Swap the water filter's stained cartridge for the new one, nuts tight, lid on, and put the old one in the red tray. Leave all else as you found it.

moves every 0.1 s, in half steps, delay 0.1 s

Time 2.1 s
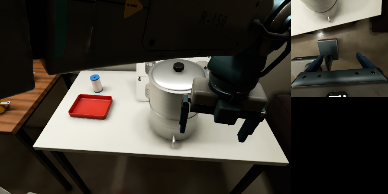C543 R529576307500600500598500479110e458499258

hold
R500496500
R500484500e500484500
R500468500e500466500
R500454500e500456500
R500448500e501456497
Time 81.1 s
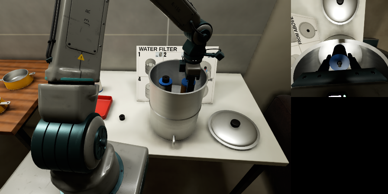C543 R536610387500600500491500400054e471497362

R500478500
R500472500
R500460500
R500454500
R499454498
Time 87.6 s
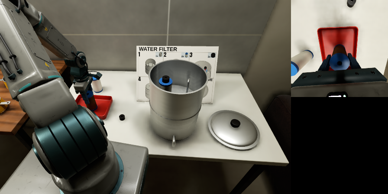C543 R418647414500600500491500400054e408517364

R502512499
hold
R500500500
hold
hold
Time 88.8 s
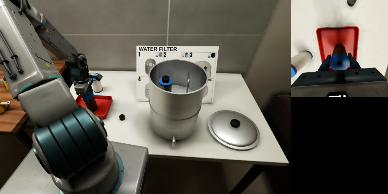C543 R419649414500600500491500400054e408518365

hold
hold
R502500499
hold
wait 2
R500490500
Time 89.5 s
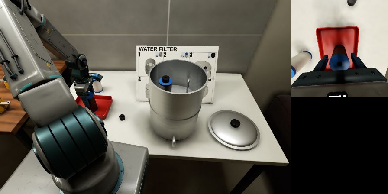C543 R419650414500600500491500400075e408518365

R500478500
R500464500
R501454502
R499442506
R498436511
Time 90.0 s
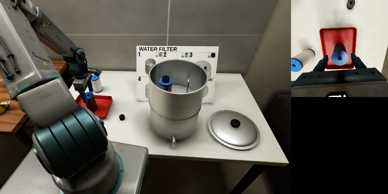C543 R419639415500600500491500400075e409512360

R499448534
R498470557
R501490572
R500498575
R502500577e497546538
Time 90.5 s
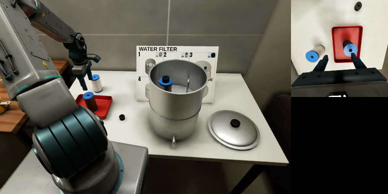C543 R418632429500600500491500400075e410515364

R503500578e500550539
R500500578e507548539
R499498573e513546540
R499500566
R500506556
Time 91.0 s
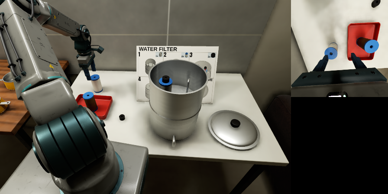C543 R418632449500600500491500400075e411528374

R500518536
R502528518
R502528506
R501520502
hold
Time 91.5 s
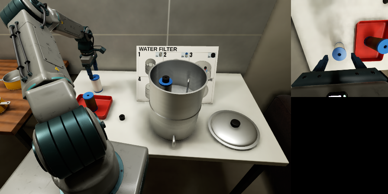C543 R418637454500600500491500400075e413535378

hold
hold
R500514500500500500497
R501532502500500500495
R503546501
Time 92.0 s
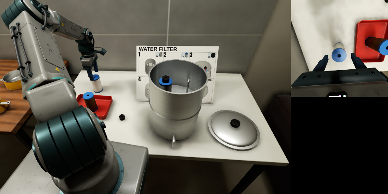C543 R418641454500600500491500400075e413537379

R503550501
R500544500
R500532500
R500516500
hold
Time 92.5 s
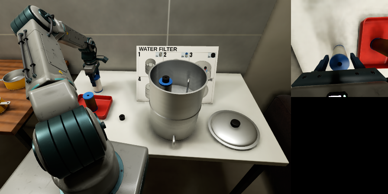C543 R419651454500600500491500400070e413543381

hold
R500500500500500500493
hold
R502500499500500500493
hold
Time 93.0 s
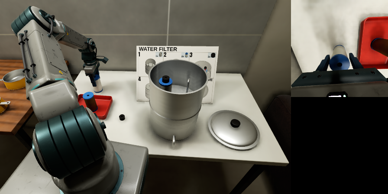C543 R419651454500600500491500400056e413543381

R500500500500500500493
hold
R500500500500500500493
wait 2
R500488500
R499474498
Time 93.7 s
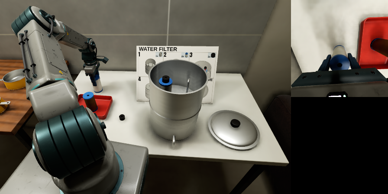C543 R419650454500600500491500400053e413543381

R499454498
R499438498
R500422500
R500412500
R502408499
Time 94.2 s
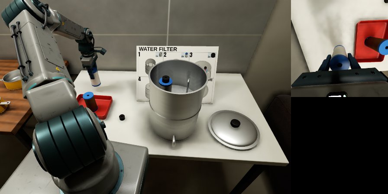C543 R418633454500600500491500400053e413532377

R503408498
R512410492e502454474
R521412485e505450472
R535420476
R547426470
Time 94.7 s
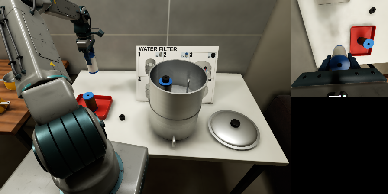C543 R423610451500600500491500400053e416518370

R554434465
R555436467
R555436467
R554434465
R553432464
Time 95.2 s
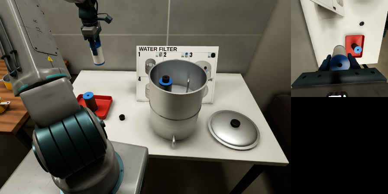C543 R437593442500600500491500400053e423503361

R552432462
R554432463
R556432464
R558434465
R560440464
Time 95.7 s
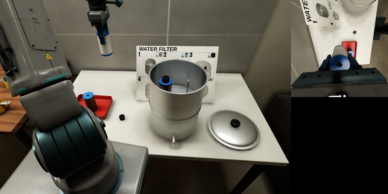C543 R452575433500600500491500400053e431492351

R565452460
R571462459e527476469
R576474455
R576484455
R578492454
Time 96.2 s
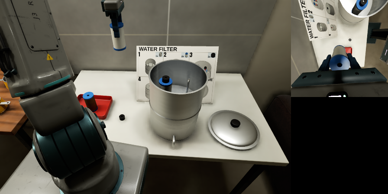C543 R471566422500600500491500400053e439485342

R579498456
R580498457
R580498457
R582496456
R581496459
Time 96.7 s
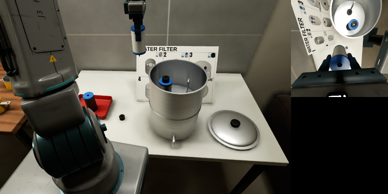C543 R493566410500600500491500400053e448482338

R580496457
R580496455
R579496453e520500501
R580496455
R579496456
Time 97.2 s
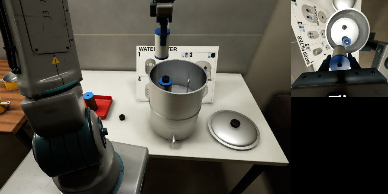C543 R514565398500600500491500400053e455481338

R580496457
R580502457
R575510461
R556528472
R534544482
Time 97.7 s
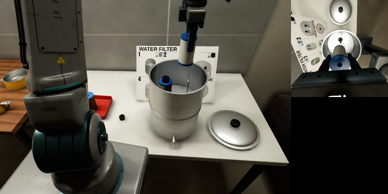C543 R534568388499600500491500400053e463483342

R514550493
R503546501
R499536503
R500526500
R500512500
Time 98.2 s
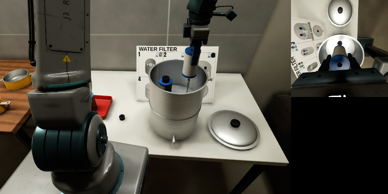C543 R536579387500600500491500400053e465486347

hold
hold
R501502497
R501508494
R501510494
R501508497
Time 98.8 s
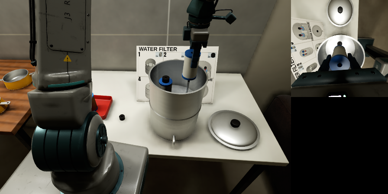C543 R536581387500600500491500400053e466486348

hold
hold
hold
R500504500
R501508502
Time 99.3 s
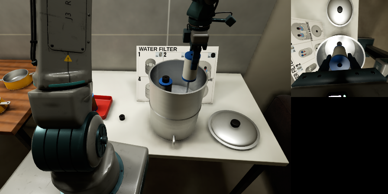C543 R536582387500600500491500400053e466487348

hold
hold
hold
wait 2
R499504498
R499506498
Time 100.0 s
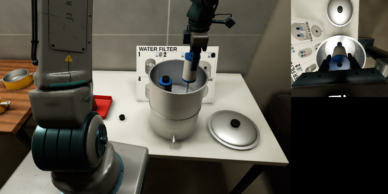C543 R536583387500600500491500400053e466487349

hold
R500500500
hold
hold
R500504500
R499508498
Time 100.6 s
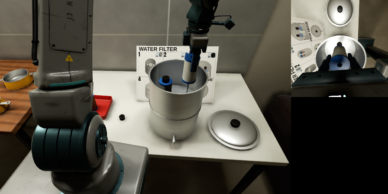C543 R536584387500600500491500400053e466487349

hold
R500500500
hold
hold
R500504500
R500508500
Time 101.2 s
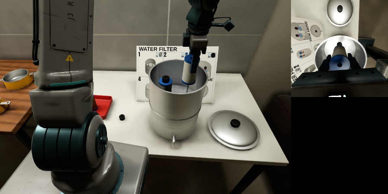C543 R536585387500600500491500400053e466488350

R500514500
R499518498
R499526498
R502530499
R502532499
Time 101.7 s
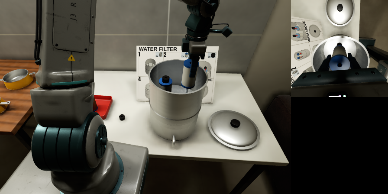C543 R536592387500600500491500400053e468489352

R500532500
R500530500
R501528502
R500528500e501514519
R500526500e501512519
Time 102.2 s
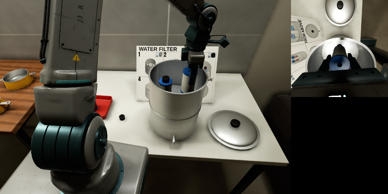C543 R536600387500600500491500400053e469493357

R498520501e502508511
R499514498
R499510498
R500506500
hold
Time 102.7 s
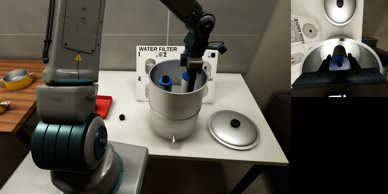C543 R536604387500600500491500400053e470494359

R500500500
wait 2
R500500500
R502504499
R502508499
R499510498
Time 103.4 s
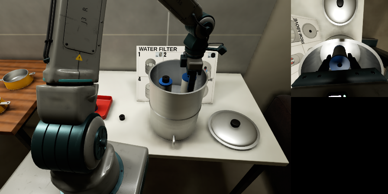C543 R536606387500600500491500400053e471495359

R497508499
R498508501
R500508500
R500506500
hold
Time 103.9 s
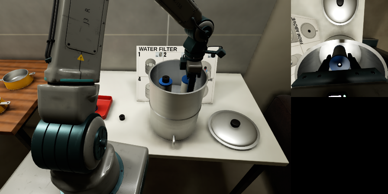C543 R536608387500600500491500400053e471496360

hold
hold
R500504500
R500508500
R500506500
hold
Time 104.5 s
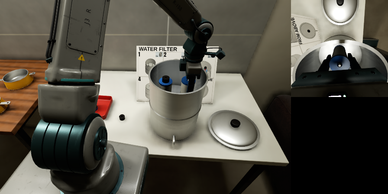C543 R536610387500600500491500400053e472496361

hold
R499502498
R500504500
hold
hold
hold
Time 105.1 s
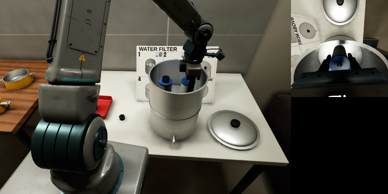C543 R536610387500600500491500400053e472497361

R502502499
R502504499
hold
R499500498
hold
hold
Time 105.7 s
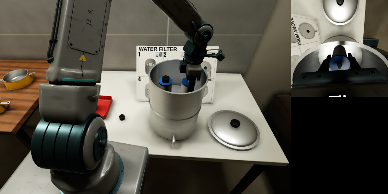C543 R536611387500600500491500400053e472497361

R498502501
R499504503
hold
hold
R500506500
R500508500
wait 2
R500504500
R501500497500500500515
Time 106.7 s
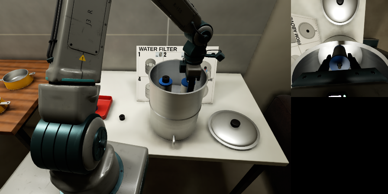C543 R536611387500600500491500400053e473497362

hold
hold
hold
hold
hold
R500486500
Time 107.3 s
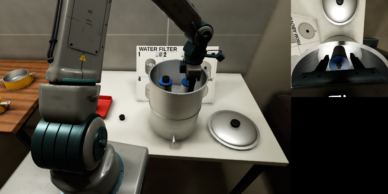C543 R536611386500600500491500400068e473497361

R500472500
R498456501
R499444503
R499430503
R500418500
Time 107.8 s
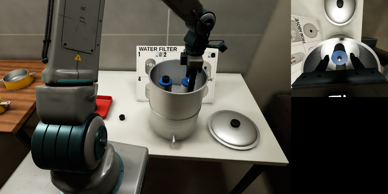C543 R536599387500600500491500400068e469492356

R487414499500498500500
R474420501500492500500
R450446505500478500500
R429472510500468500500
R416490512500464500500e463476457
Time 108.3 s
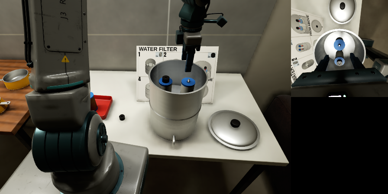C543 R526582388500600501505501400068e462483342

R411498512500462500500e467480459
R411504515497462499500
R414504516498462501497
R414500516500462500500
R414498513500462500500
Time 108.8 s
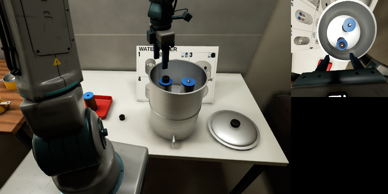C543 R503582392501600500540500408065e455479332

R412500509500462500500
R414500508500462500496
R414500508498462501500
R414498508498462501500
R412500509500462500500
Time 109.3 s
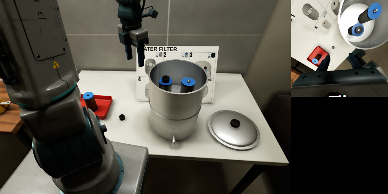C543 R479582394501600500569499428061e453477324

R410504511501462502496
R420518511501462502500
R435540511498462501500
R460564508498462501500
R482580505500462500496
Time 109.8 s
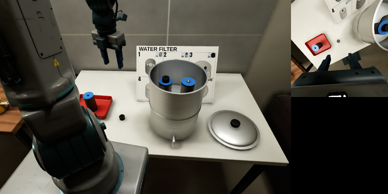C543 R460590396501600500590499457057e448478327

R497586499500464500500
R502586496501468502500
R502586496501480502500
R502586499500492500497e485532566
R502588499e487538570
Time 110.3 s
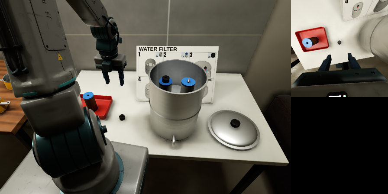C543 R460613396500600500598500478050e444485344

R503588501
R503586501
R501586502
R500588500
R500586500
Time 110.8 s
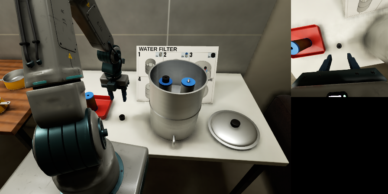C543 R460637396501600499598499478050e446498363

R501578502
R501568502
R502556499
R502546499
R500534500
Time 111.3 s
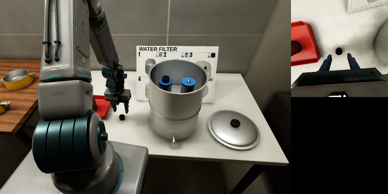C543 R461654396501600500598499478050e452510376

R499524498
R497512499
hold
hold
hold
R500508500500500500497
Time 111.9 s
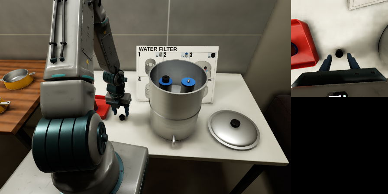C543 R460658396501600500598499478050e454513378

R500518500500500500494
R500526500
R500528500501500502500
R500524500
R500518500
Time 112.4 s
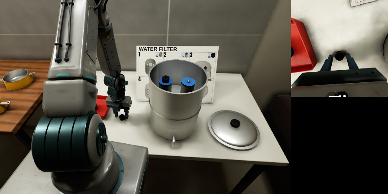C543 R460664396500600500598500478044e457518382

R499510498
R499504498500500500497
hold
R500500500500500500493
hold
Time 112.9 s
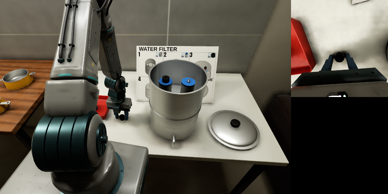C543 R460665396500600500598500478034e457520382

R500498500500500500493
hold
R500500500500500500493
hold
R500500500500500500493
hold
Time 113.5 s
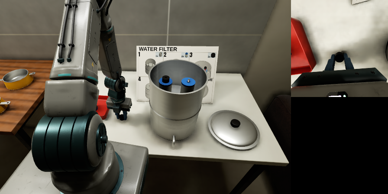C543 R460665396500600500598500478028e457520382

hold
R500490500
R500480500
R502470499
R502460499
R500448500
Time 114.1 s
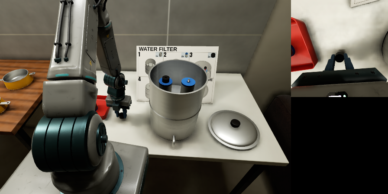C543 R460659396500600500598500478028e456514379

R500438500
R498436501
R501438502
R503438501
R502436499
